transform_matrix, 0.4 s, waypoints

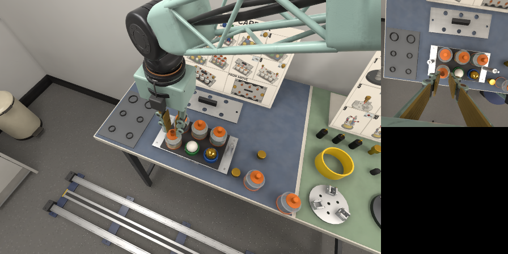R 894 -310 129, 0 0 -100, -100 0 0, 30. Base. Camera 713 -27 680, 20 -47 -86, -92 -39 0
matrix: 0.005 -1.000 0.001 0.894 -1.000 -0.005 0.000 -0.310 0.000 -0.001 -1.000 0.129; gripper: 0.030
base: 0.000 0.000 0.000

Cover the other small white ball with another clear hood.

matrix: 0.004 -1.000 -0.002 0.751 -1.000 -0.004 0.002 -0.298 -0.002 0.002 -1.000 0.137
